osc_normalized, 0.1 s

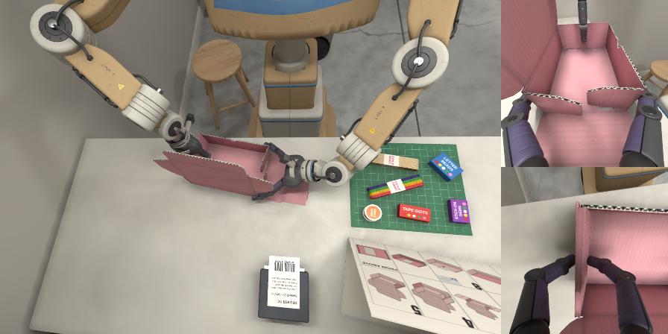R 379 -279 839, 0 1 -100, 15 99 1, 13, tips 0 -19 144, 0 11 143. L 411 -79 838, -14 -88 -45, -99 15 0, 126, tips 0 85 140, 0 -86 139. Base. Camera 659 20 1573, -33 -16 -93, -8 99 -15

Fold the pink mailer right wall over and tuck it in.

[0.003, -0.006, -0.013, 0.000, 0.000, 0.000, 1.00, 0.000, 0.000, 0.000, 0.000, 0.000, 0.000, 0.000, 0.000, 0.000, 0.000, 0.000, 0.000, -1.00, 0.000, 0.000, 0.000, 0.000, 0.000, 0.000, 0.000, 0.000, 0.000]
